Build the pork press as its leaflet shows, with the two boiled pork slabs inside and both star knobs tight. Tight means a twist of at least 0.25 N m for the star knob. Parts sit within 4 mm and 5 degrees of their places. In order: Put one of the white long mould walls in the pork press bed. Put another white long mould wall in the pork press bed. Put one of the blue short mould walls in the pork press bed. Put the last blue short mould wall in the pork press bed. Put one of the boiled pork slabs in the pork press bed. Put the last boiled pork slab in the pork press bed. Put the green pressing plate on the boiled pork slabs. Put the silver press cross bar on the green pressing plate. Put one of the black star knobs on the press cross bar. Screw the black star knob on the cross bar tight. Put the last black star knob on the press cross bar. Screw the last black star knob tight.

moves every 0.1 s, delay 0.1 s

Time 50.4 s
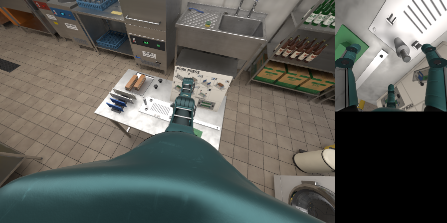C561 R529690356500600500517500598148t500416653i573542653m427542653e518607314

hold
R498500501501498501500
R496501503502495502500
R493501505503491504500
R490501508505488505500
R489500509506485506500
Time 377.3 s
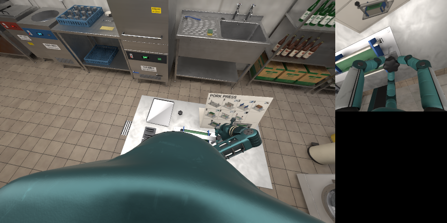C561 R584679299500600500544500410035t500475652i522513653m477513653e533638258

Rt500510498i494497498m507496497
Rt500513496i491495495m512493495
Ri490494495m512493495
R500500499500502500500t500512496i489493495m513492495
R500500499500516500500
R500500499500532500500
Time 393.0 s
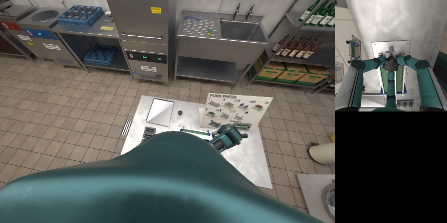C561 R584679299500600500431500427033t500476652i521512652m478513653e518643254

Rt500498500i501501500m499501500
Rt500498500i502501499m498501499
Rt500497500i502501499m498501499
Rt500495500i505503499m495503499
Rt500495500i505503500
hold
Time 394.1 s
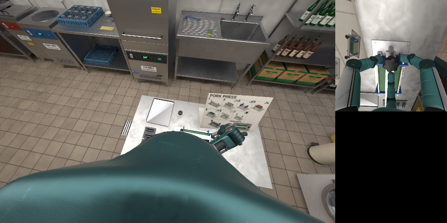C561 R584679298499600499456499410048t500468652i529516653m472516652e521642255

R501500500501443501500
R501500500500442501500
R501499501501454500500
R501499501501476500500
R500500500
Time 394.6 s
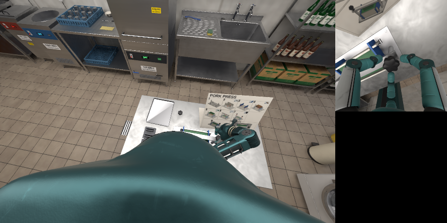C561 R584679299500600500543500410048t500468652i528516653m472516652e532638258

hold
hold
hold
Rt500502501i497499500m501499501
Rt500504501i496497500m503498501
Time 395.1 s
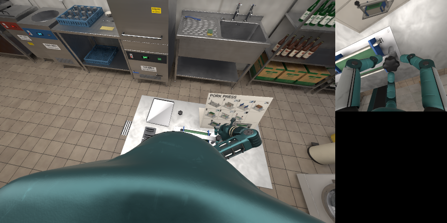C561 R584679299500600500545500410048t500468652i528516653m472516652e533638258

Rt500504500
Rt500506500i495497500m505497500
Rt500506500i496497500m505497500
Rt500505500i495497500m505497500
Rt500502499i499499499m502499499
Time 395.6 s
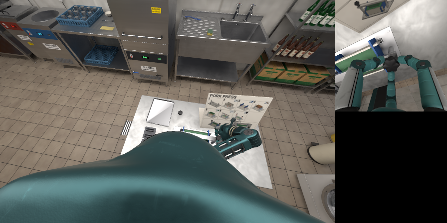C561 R584679299500600500544500410036t500474653i523513653m477514653e533638258

Rt500505498i494497497m506496497
Rt500509496i489494495m511494495
Rt500511495i487492494m513492494
R500500500500502500500
R500500499500516500500t500510496
R500499499500532500500
R500499499499542500500
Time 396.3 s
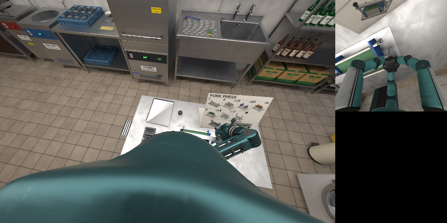C561 R584679298500600500531500405033t500475652i521512652m478513652e529639257

R500499500499544500500
R500500500500544500500
R500500500500543499500
R500499500500543499500
R500499500500540499500
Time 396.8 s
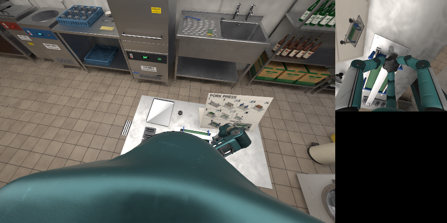C561 R584679299499600500457499410033t500476652i521512652m478513652e520642255

R500499500500526499500
R500499500500511499500t500506498i493496497m508495497
hold
hold
hold
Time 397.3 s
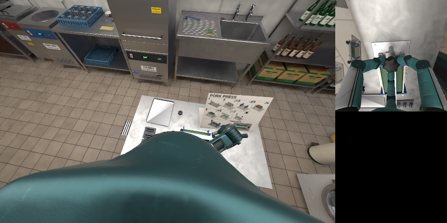C561 R584679298500600500431500427034t500475652i522512652m478513652e518643254

hold
hold
R500499500
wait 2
Rt500503499i496498499m504497499
Rt500500499i499500500m501500500
Rt500499500i501500500m499500500
Rt500498500i501501500m499501500
Rt500498500i502501499m498501499
Rt500497500i502501500m498501500
Rt500495500i505503500m496502500
Rt500495500
hold
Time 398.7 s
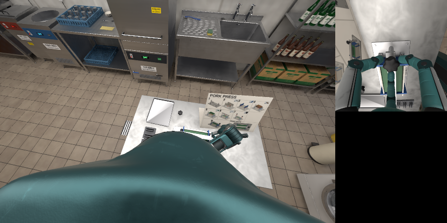C561 R584679298500600500431500427045t500469652i527515652m473516653e518643254

hold
R500500500500488501500
R499500500500467501500
R500500500500449500500
R501499500500443500500
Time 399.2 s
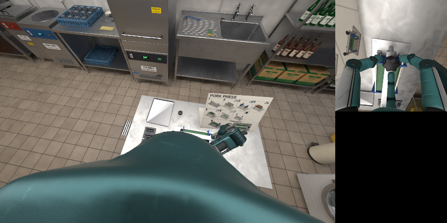C561 R584679298500600499464499407049t500467652i528516652m472516653e521642255

R502499500501442500500
R501500500501442501500
R500500500501454501500
R500499500500476501500
hold
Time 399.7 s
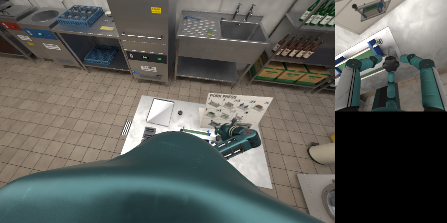C561 R584678298500600500544500410049t500467652i528516652m472516653e532638258

R499500500500499500500
R499500500
hold
Rt500505500i496498500m505497500
hold
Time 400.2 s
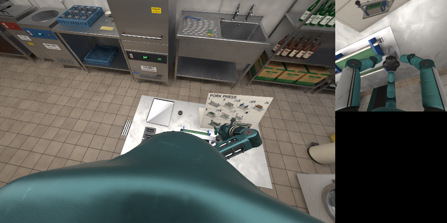C561 R584678298500600500545500411047t500468652i528516652m473516653e533638258

Ri496498500m505497500
Rt500505500i496498500m505497499
Ri496498500m501499499
Rt500499500i496498500
R500500500500510500500t500503499i496498499m505497498
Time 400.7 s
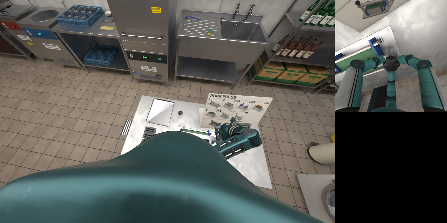C561 R584678298500600500545500411038t500473653i524514653m476514653e533638258

R500500500499526500500t500506497i492496496m510494496
R500500500499538500500t500508497i492496496m511493496
R500500500500542500500
R500499500500543499500t500507498i493496497m510494496
R500500501500543499500
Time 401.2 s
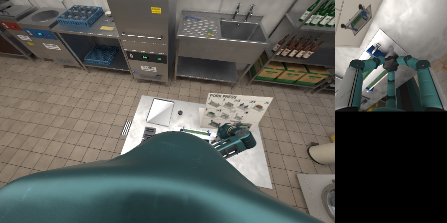C561 R584679298499600499486499401032t500475652i521512651m479512652e525641255

R500500501500543499500
R500499500500543499500m510494496
R501499500500534499500t500508497i491495496m511493495
R501499501500518500500m511493495
Rm511493495
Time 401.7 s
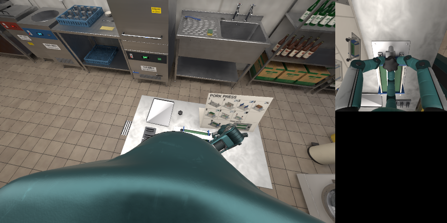C561 R584679298499600500432500427032t500476652i521512651m479512652e518642254

Rm511493495
hold
Rt500504499i495497499m506496498
Rt500499500i500500501m501500500
Ri501500500m499500500
R501500500500500500500t500498500i501501500m499501500
